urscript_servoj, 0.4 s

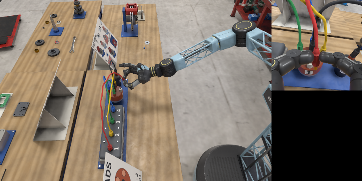R joints 79 99 73 102 6 -23 -17, 872 -310 1041, 94 4 -34, 8 -99 9, 8, tips 0 -17 158, 30 94 176, 0 14 160, -30 94 177. Torso joints 705. Camera 721 516 1928, 6 -64 -77, -100 -6 -3
servoj([1.3814, 1.7199, 1.2808, 1.7829, 0.1050, -0.4037, -0.2947])
rq_move(242)
set_thumb([0.000, -0.017, 0.158])
set_index([0.030, 0.094, 0.176])
set_middle([0.000, 0.014, 0.160])
set_ring([-0.030, 0.094, 0.177])
set_torso([0.705])

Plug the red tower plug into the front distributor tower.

servoj([1.3443, 1.6113, 1.1895, 1.7848, -0.0708, -0.4025, -0.0036])
rq_move(255)
set_thumb([0.000, -0.008, 0.152])
set_middle([0.000, -0.003, 0.150])
set_torso([0.702])
